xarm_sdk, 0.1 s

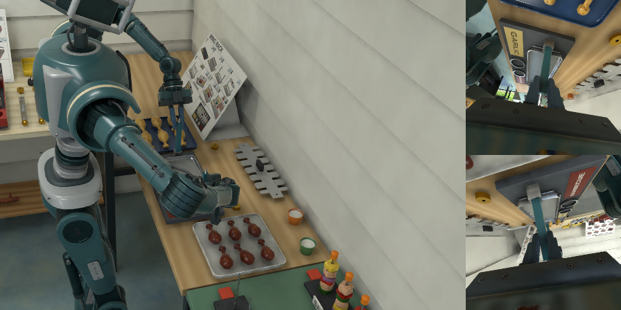R 359 -158 124, 1 87 -49, -100 1 0, 15. L 360 160 147, 0 -57 -82, 100 0 1, 16. Base. Camera -150 -1492 1209, 33 76 -56, 93 -34 9
right.set_servo_cartesian([358.6, -157.5, 123.8, -179.6, 60.3, -90.4])
right.set_gripper_position(119)
left.set_servo_cartesian([360.0, 160.5, 146.8, 179.6, 35.0, 89.7])
left.set_gripper_position(121)
base.move(0.0, 0.0, 0.0)

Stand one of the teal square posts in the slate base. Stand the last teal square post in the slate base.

right.set_servo_cartesian([358.6, -157.6, 118.8, -179.5, 60.3, -90.3])
right.set_gripper_position(82)
left.set_servo_cartesian([360.0, 160.5, 140.8, 179.5, 35.0, 89.7])
left.set_gripper_position(85)
base.move(0.0, -0.1, 0.0)
